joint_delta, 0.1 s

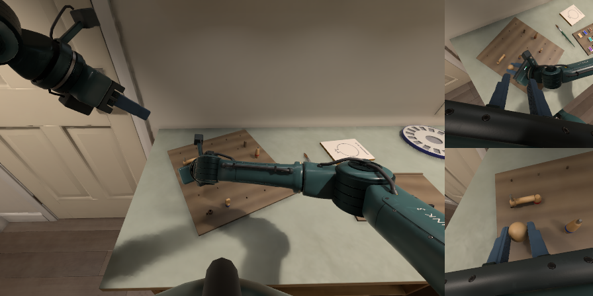R joints 66 7 -92 79 28 -54 64, 561 98 52, 63 32 -71, 45 -89 0, 29. L joints 74 57 -46 122 85 -83 20, 458 168 343, 48 -43 -76, -66 -75 0, 30. Torso joints 408. Base. Head 0 41. Camera 113 0 544, 75 0 -66, 0 -100 0

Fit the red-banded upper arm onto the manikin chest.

R519507514524521476490471 L469507497481494535448500 B500500500
